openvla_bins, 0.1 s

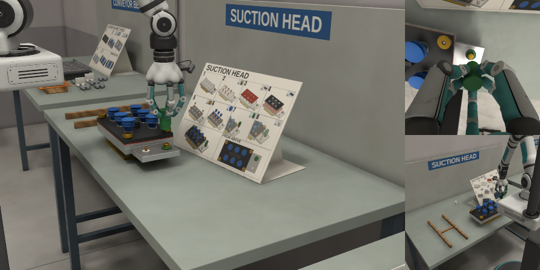R -108 -67 1355, 0 95 30, -23 30 -93, 28, tips 0 -21 147, 20 -6 147, 13 18 147, -14 19 146, -21 -7 147. Base. Camera 526, 0 -95 -31

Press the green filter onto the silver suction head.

128 129 129 128 128 128 21 128 128 128 127 128 127 128 128 128 128 128 128 128 128 128 128 128 128
